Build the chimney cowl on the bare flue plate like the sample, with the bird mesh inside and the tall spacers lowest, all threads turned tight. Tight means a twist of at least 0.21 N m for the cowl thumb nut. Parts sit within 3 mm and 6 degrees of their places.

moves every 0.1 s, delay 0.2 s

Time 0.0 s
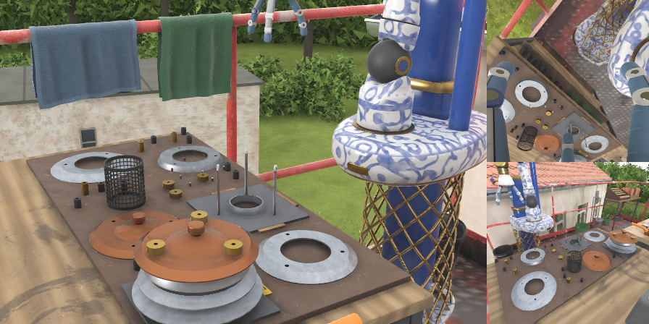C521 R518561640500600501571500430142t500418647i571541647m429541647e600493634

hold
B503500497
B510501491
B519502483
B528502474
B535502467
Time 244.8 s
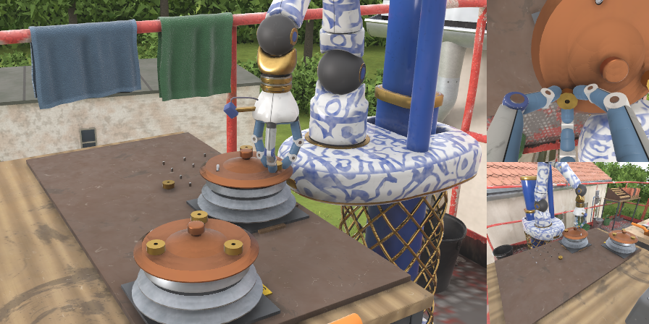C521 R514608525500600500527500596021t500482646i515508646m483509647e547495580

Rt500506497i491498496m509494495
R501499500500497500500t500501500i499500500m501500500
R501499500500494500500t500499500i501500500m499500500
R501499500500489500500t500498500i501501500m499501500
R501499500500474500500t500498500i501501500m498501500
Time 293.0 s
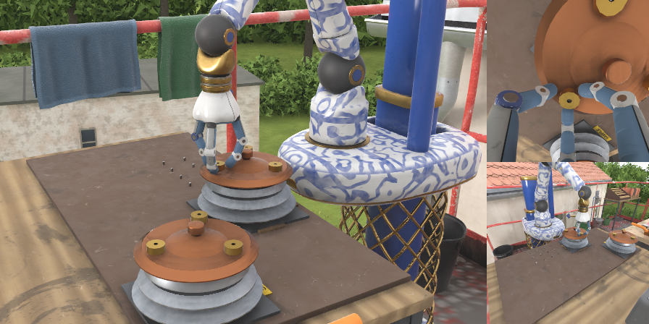C521 R485609525500600500581500441033t500475646i521512646m479512647e529500577

R500500500501446500500m505497500
R500500500500467500500t500505500i496498500m501500499
R500500500500489500500t500505500i496498500m501501499
R500500501t500505500i496498500
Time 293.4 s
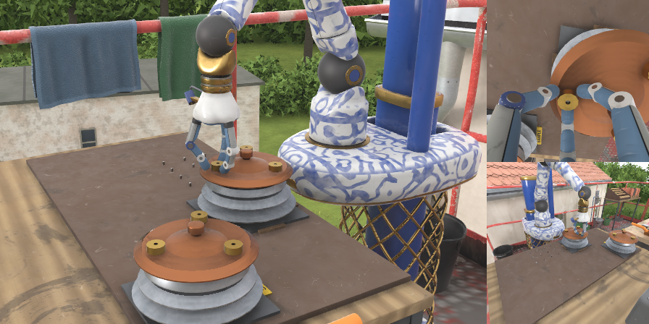C521 R485609525500600500599500514028t500478646i519511646m480511647e527500580

R500500501500505500500t500501500i500499500m502500500
R500500501500525500500t500505498i494496497m509496497
R500500500500547500500t500510495i488493493m515492493
R500500500499556500500t500512494i486493492m516490491
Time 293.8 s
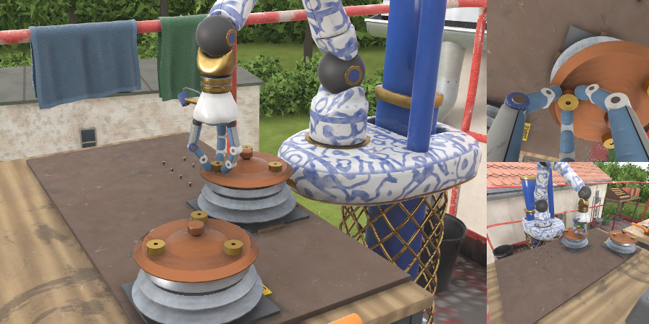C521 R485609525500600500595500530024t500482647i516510647m479511647e526500580

R500499500499558500500t500512494i484494492m516488491
R500499499500558500500m515487491
R499499499500558500500i483495492m514486491
R499499499500558501500i483496492
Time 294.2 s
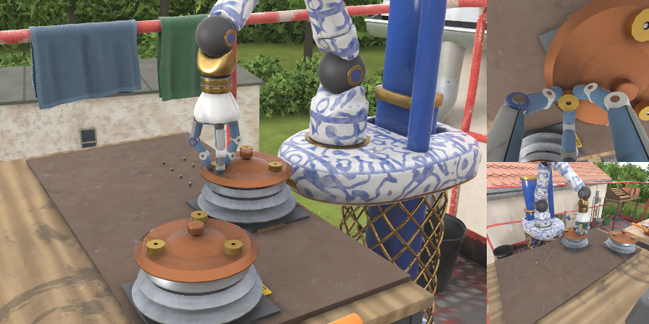C521 R485609525500600500593500464021t500484646i516507646m483512646e529500578

R499499499500558501500
R498499499499558500500e508499493
R498499499499558500500i482497491m513486491
R498499500500559500500
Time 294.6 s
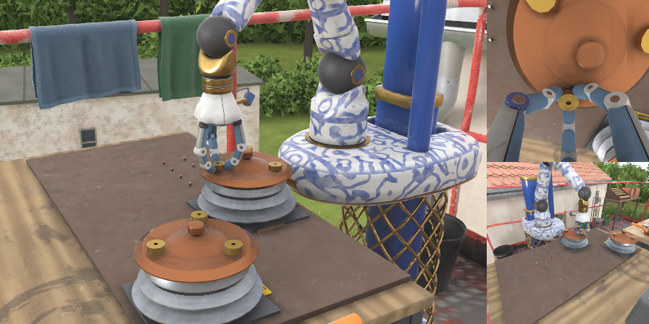C521 R486609525500600501519501402020t500483646i516507646m483511646e531500575

R497499500500558501500i482498492m512485492
R497499500500558501500
R497499501500558500500
R497499502500558500500
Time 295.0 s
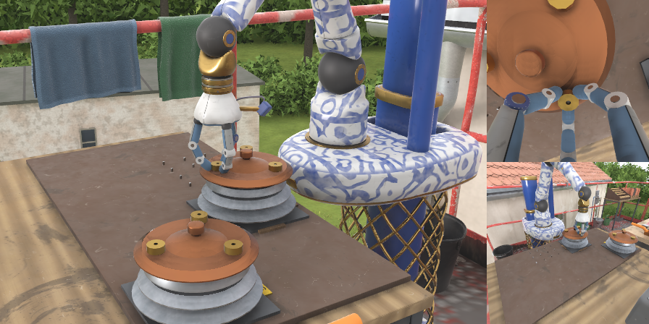C521 R486609525500600500436500424020t500483646i516507646m483510646e534500573

R497499502500558500500
R498499502500558500500
R498499503500558500500
R499499503501558500500
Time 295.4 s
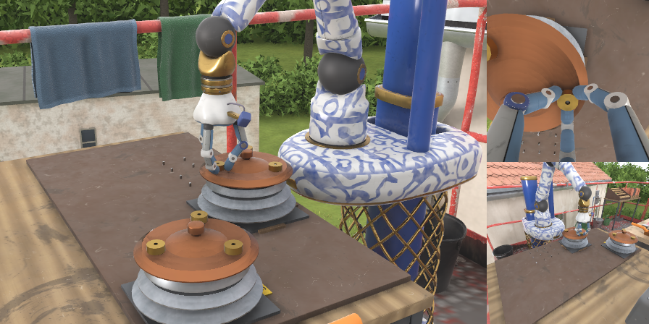C521 R486609524501600500400501502021t500482646i515507646m482509646e536500570

R500499503501559500500i483499493
R500500503501558500500
R501500503500558500500
R502499502500558500500e510501492
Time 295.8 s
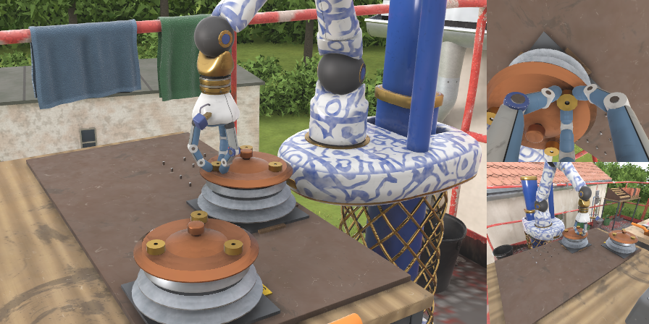C521 R485609524500600500440500580021t500482646i514507646m481509646e538500568

R502500502501558499500
R502500501501558499500
R502500501501554500500
R502500500500533500500
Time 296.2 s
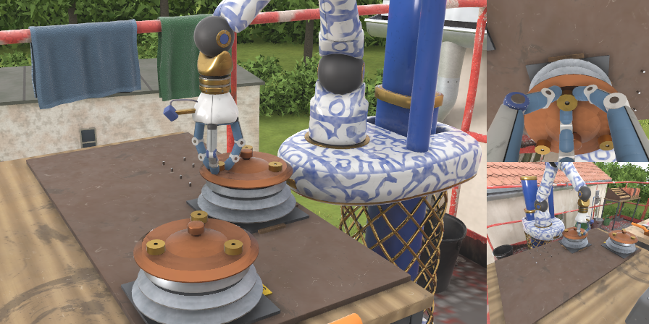C521 R484609525500600500524500597021t500482646i514508646m480508646e541501564

R502500499500511500500
hold
Rt500513493i485497493m515488491
Rt500510495i489497495m511491494
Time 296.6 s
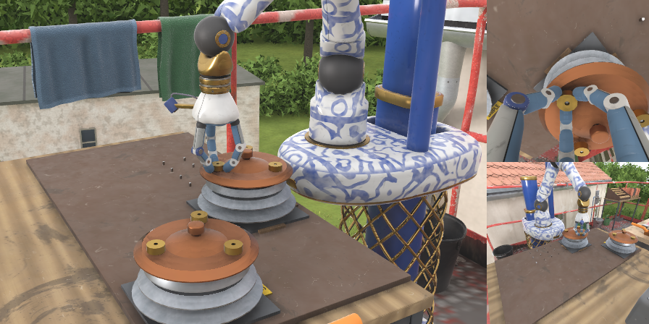C521 R484609525500600500569500572021t500482646i513508646m480508647e543501562

R502500499500498499500t500503498i496499498m504497498
R502500499500497499500t500499500i500501500m499500500
R502499499500494500500t500499500i501501500
R502499499500489500500t500499500i501501500m498501500
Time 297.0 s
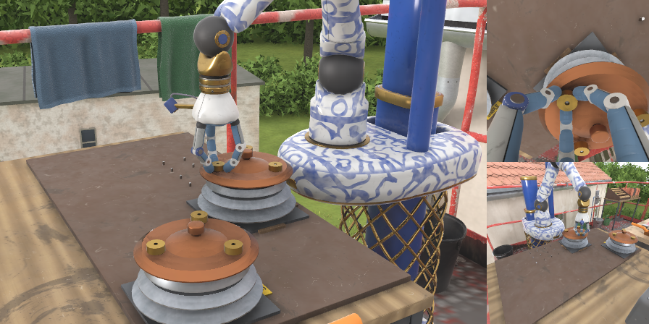C521 R485609525500600500569500572022t500482646i514508646m480508647e543502562

R501499500500474500500t500498500i501501500m498501500
R501498500500458500500t500496500i503503499m496503500
R500499500500449500500t500496500i505503500m499502500
R500500500499444500500i505503500m501502500
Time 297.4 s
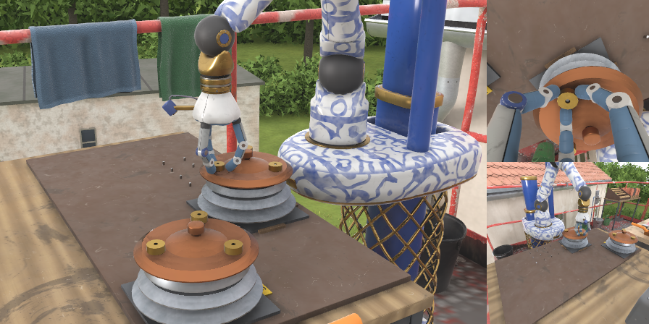C521 R485609525500600500552500585027t500479647i517510647m478509647e542501563

R500499500499442500500i503501500
R500499501499442501500i501500500m501502500
R499500501500443501500
R499500501500442500500
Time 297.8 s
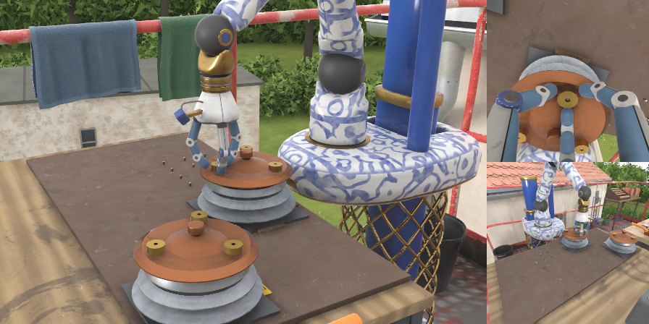C521 R485608525500600500472500596034t500475647i522513646m478512647e540500567

R500499500500442500500
R500499500500442500500
R500500500500442500500
R500500500500443500500
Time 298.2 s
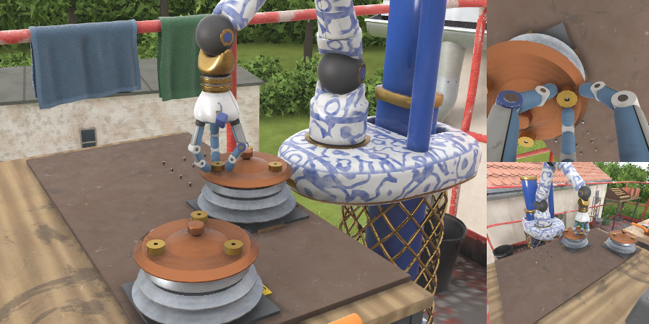C521 R485608525500600500404500528034t500475647i522513646m478513647e537500570

R500500500500443500500
R500500500500442500500
R499500500500442500500
R500499500500442500500
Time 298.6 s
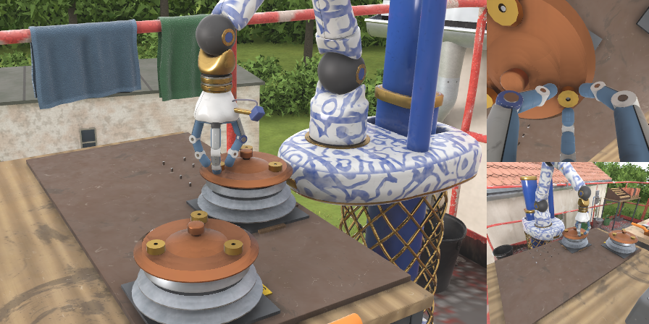C521 R485609525500600500418500443034t500475647i522513646m478513647e535499572

R500500501501442500500
R500500501501443500500
R500500500500443500500
R500500500500442500500
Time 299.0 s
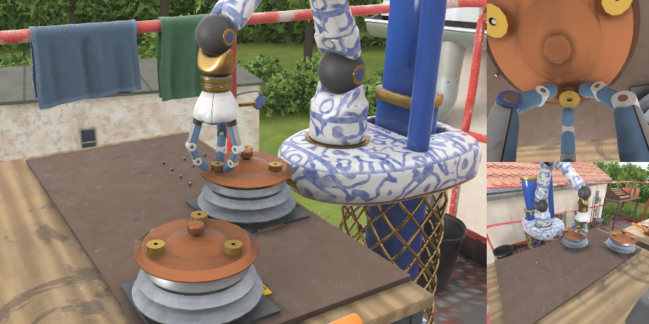C521 R485609525500600500494500400034t500475647i522513646m478513647e533499574

R500500500500442500500
R500501500501442500500
R500501500501442500500
R500501500500442500500t500503500i498499500m502498500
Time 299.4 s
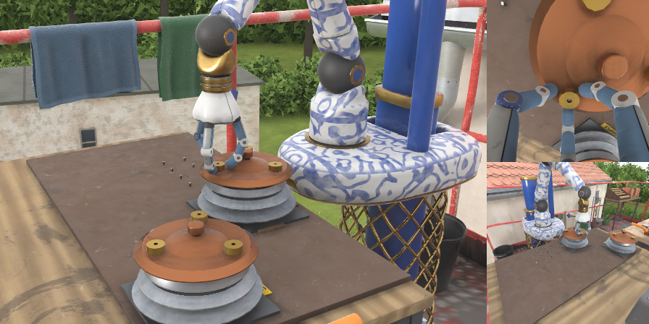C521 R485609525500600500565500424034t500475647i522513646m478513647e530500577

R500501501500443500500t500505500i496498500m504497500
R500500501500447500500t500505500m504497500
R500500500500467499500t500505500i496498500m505497500
R500500501501489500500t500505500i496498500m501501499
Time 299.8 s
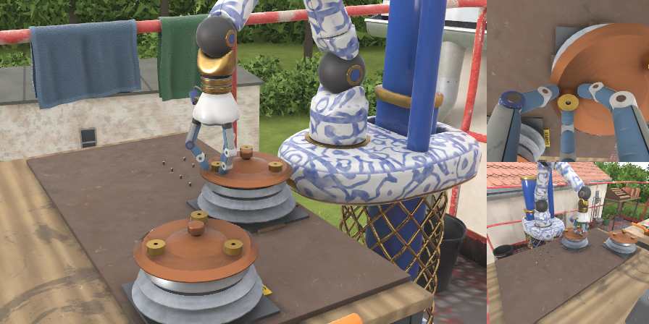C521 R485609525500600500600500503030t500478647i520512646m480512647e527500579

R500500501500498500500t500505500i496498500
R500500501500504500500t500501500i499499500m505500499
R500500500500525500500t500509495i490493494m516492493
R500500500500547500500t500518490i479487487m526485486
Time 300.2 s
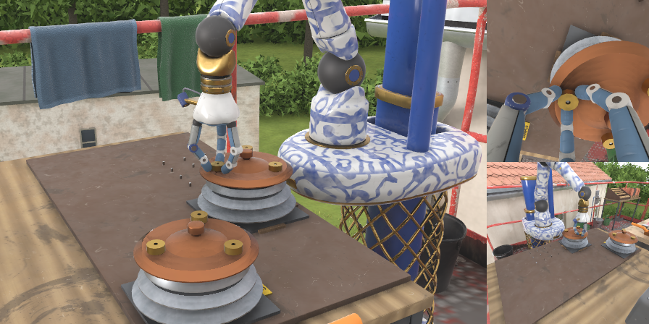C521 R485609525500600500595500532024t500482647i516510647m479511647e526500580

R500500501500557500500t500523486i472485480m530481479
R500500501500558500500i472486481m528481480
R500499500500558501500
R500499500500558501500t500521488
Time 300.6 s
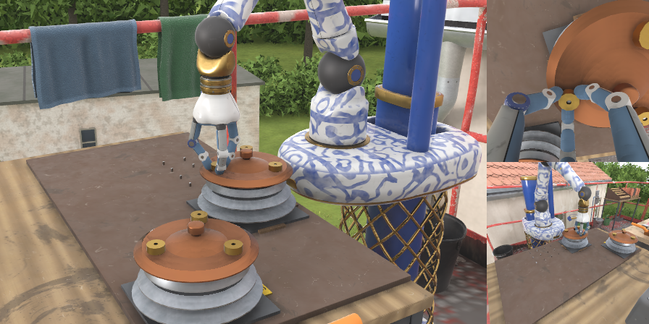C521 R485609525501600500593500463020t500484646i516509646m483510646e528500578

R500499500499558500500m527482481
R499499500499558500500
R499499499500558500500
R499499499500558500500
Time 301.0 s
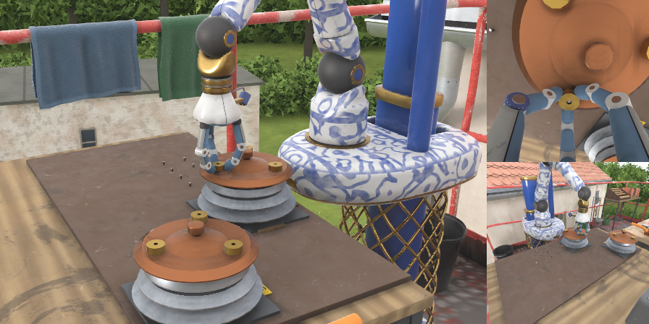C521 R485609525500600500540500408020t500484646i516509646m483509646e531500576

R498499500500558500500
R498499500500558500500
R498499500500558501500e508500492
R498499500500558501500i471487480m525483482
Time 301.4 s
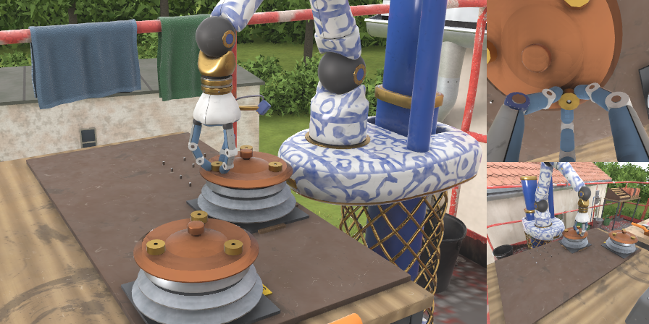C521 R486609525501600500444500417020t500484646i517508646m483508646e533500574

R498499500500558500500
R498499500500556500500
R498499501500545500500i470489481m525483483
R498499501500533500500
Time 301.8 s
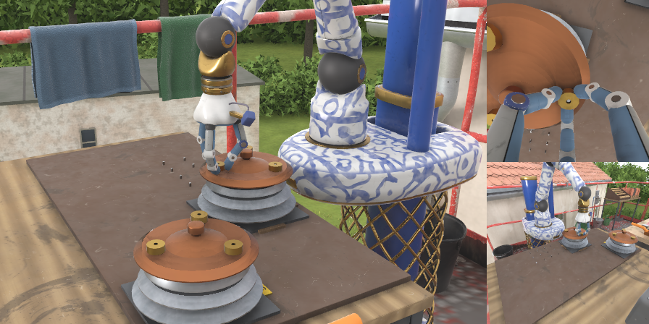C521 R486609525501600500400501491020t500483646i517508646m483508646e535500571

R498499501500528501500
R498499501500526501500
R498499501500516500500
hold
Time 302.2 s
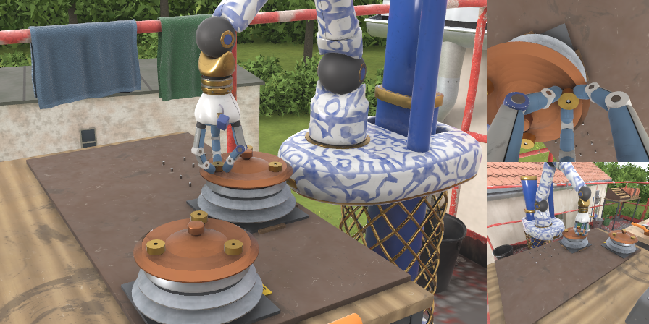C521 R486609525500600500409500541020t500483646i517507646m483508646e537500569

hold
R499499501500508500500
R499499501500515500500t501523487m525483482
R499499502500517500500
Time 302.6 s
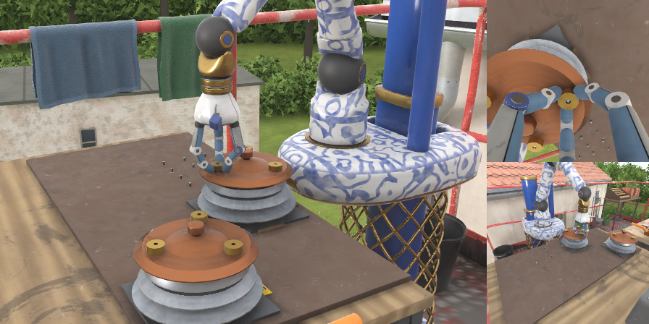C521 R485609525501600500414500551020t500483646i516508646m483508646e537500569

R499499502500518500500
R499499501500518500500
R499499501500517500500t501523487i470490481m524482483
R499499502501510500500
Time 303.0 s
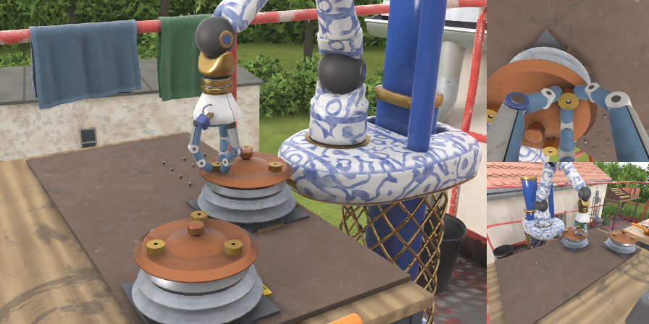C521 R485609525501600500431501572020t500483646i516508646m483508646e538500568

hold
R499499502500501500500
hold
R499499502500501500500
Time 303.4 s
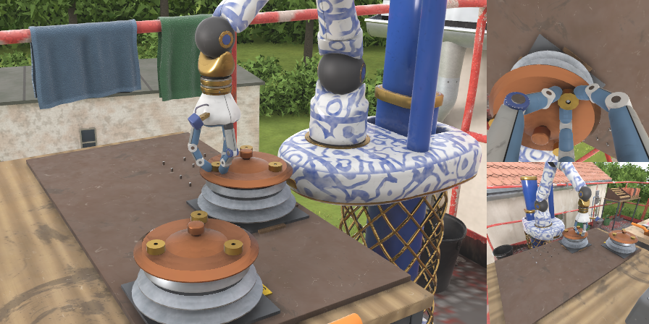C521 R485609525501600500440500580020t500483646i516509646m482507646e538500567

R499499502500506500500
R499499502500512500500
R499499502500515500500
R500499502501516500500t501523487i471488481m526485483
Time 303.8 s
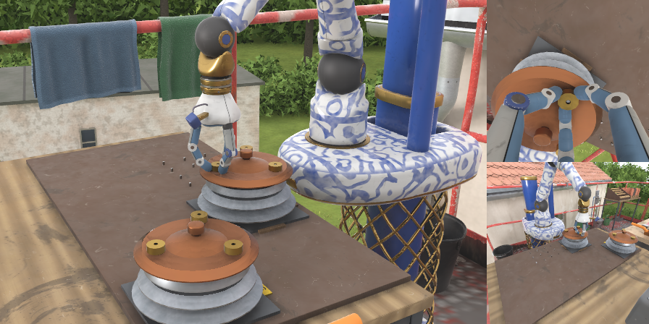C521 R485609525501600500447501585020t500483646i516509646m482506646e538500567

R500499502501515500500
R500499502500514500500
R499499502500509500500
hold
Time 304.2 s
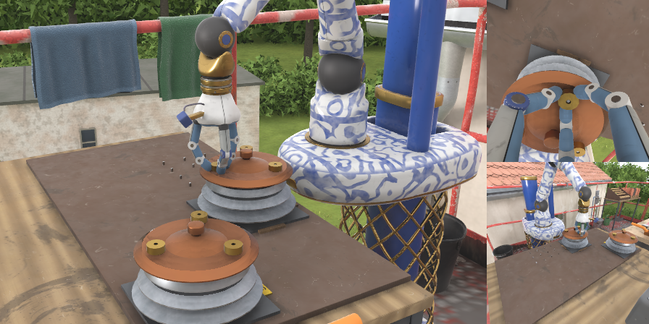C521 R485609525500600500467500594020t500483646i517507646m483507646e539500567

R499499502500501500500t501523487i469491480m523483483
hold
R499499502500502500500
R499499502500508500500
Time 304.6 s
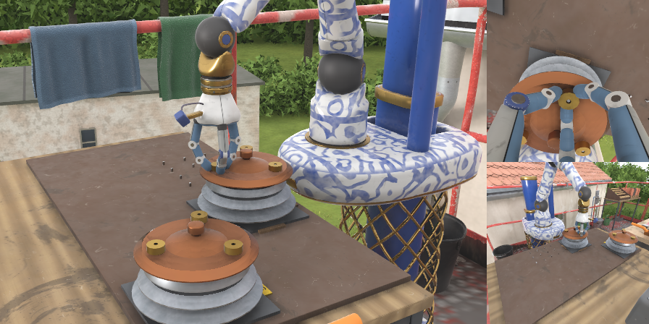C521 R485609525500600500472500596020t500483646i517507646m484507646e539500566

R499499502500514500500
R499499502501517500500
R499499502501517500500
R499499502500511500500t501523487i468492480m522482484
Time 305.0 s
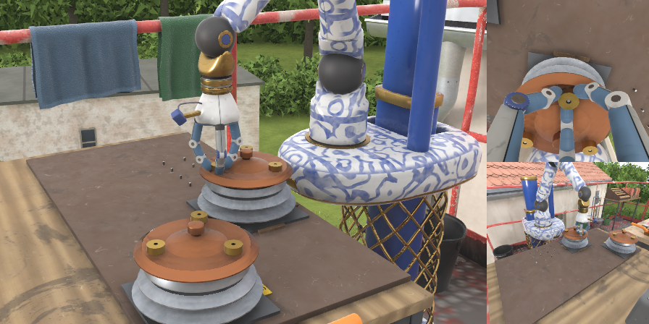C521 R485609525500600500483501599020t500483646i517507646m483508646e540500566

Rt501523487i468493480m522480483
Rt501523487i468494480
Rt501523486
R500499502500502500500t501523486m521479483
R500499502500509500500t502523487i468495481
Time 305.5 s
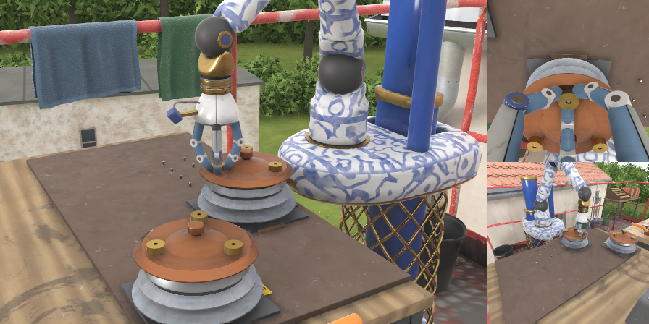C521 R485609525500600500499500600020t500483646i517506645m484509646e540501566

R500499502500516500500t502523487m521478483
R500499502501519500500t502523487
R501499502501519500500t502523487i470491481m524484484
R502499502500511500500t502523487i473489481m527489484
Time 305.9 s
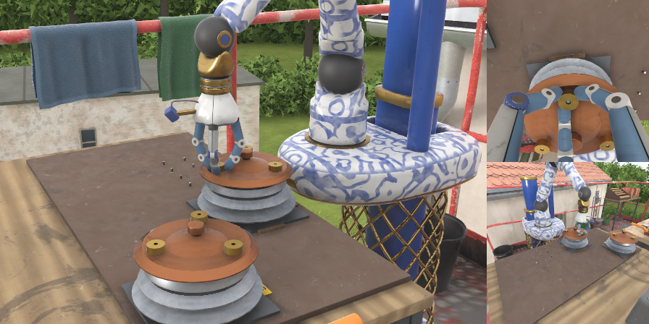C521 R485609525500600500516500599020t500483646i514510645m481503646e540501565

R502499502500504500500t502522487i472488481m527490484
Rt502523487i472488481
Rt501522487m527490484
Rt501522487i473487481m528491484
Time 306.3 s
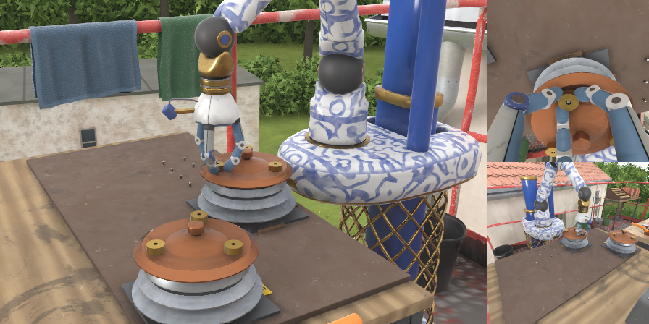C521 R485609525500600500529500596020t500484646i514510645m480502646e541501564

Rt501522487i473486481m528492484
Rt501522487
Rt501522487i474485481m529493484
Rt501522487
hold
Rt501522487i474484481m529494484
hold
Rt501522487i474483480m530495484
hold
Rt501522488i474483481m530496485
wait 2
Rt501522487m530497484
Rt501522487i475482480
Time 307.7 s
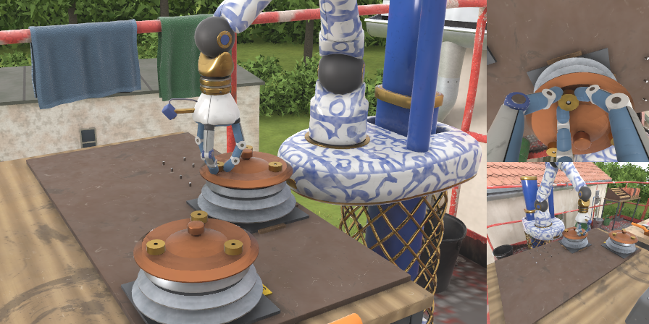C521 R485609525500600500530500595019t500484646i514510645m481503646e541501564

hold
Rt501522488m531498485
hold
R501499502500500500500
R501499502500505499500e503501497
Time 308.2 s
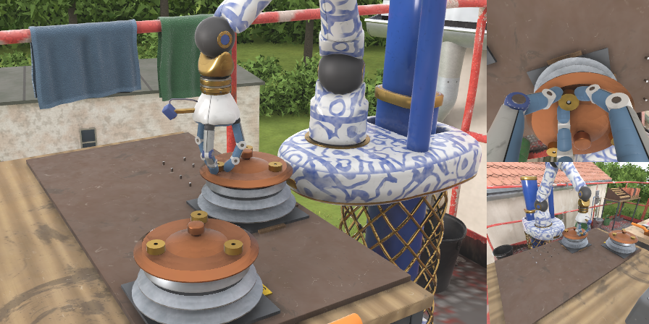C521 R485609525500600500530500595019t500484646i515510645m481504646e541501564

R501499502500511499500i475481480m531499484
R501499502501514500500
R501499502501514500500
R500500503500508500500
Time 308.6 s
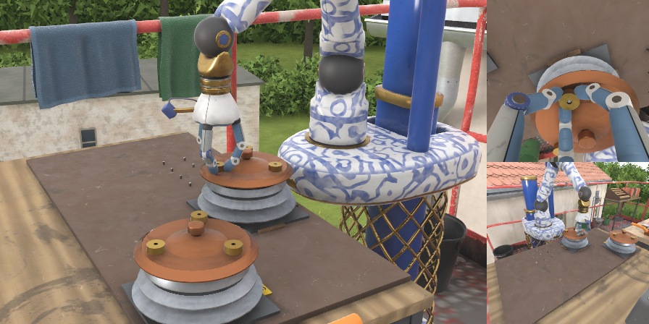C521 R485609524500600500542500591019t500484646i517508646m483506646e542501563

R500499503t501521488i471485480m528494485
hold
hold
R500500503501508500500
R500500503501516500500
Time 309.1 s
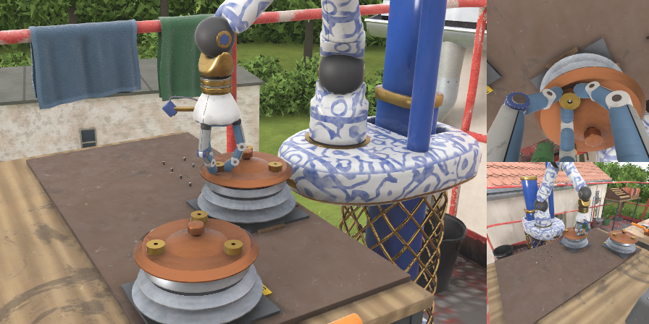C521 R485609524500600500551500586020t500484646i518507646m484508646e543501563

R500499503500519500500t501521488i469487479m527492485
R500499503500518500500t501521488i467488478m526490485
R501500503500511499500t501521488m525488485
Rt501521488i467491479m525486484
